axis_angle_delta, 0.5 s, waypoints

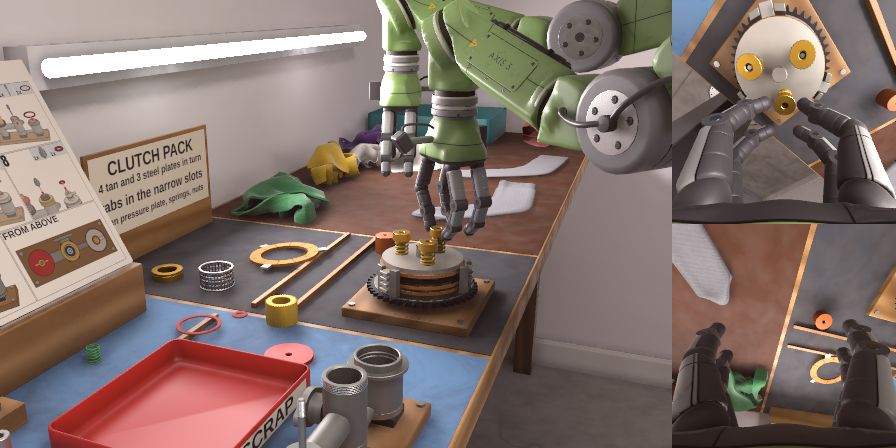R 455 -338 141, 1 0 -100, -12 99 0, 126, tips 18 -74 147, 18 74 147, -18 74 147, -18 -74 147. L 339 -91 106, 0 0 -100, 62 -79 0, 28, tips 18 22 146, 18 -22 147, -18 -19 145, -18 19 145. Base. Camera 247 833 391, 25 -92 -29, -96 -26 -1

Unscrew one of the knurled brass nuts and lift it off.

right position: 0.0 0.0 0.0
left position: -0.4 1.4 0.0; rotation: 0.00 0.00 -1.00 47.4; gripper: 0.6; thumb: 0.0 -0.6 -0.1; index: 0.0 0.8 -0.1; middle: 0.0 0.5 -0.1; ring: 0.0 -0.6 0.0
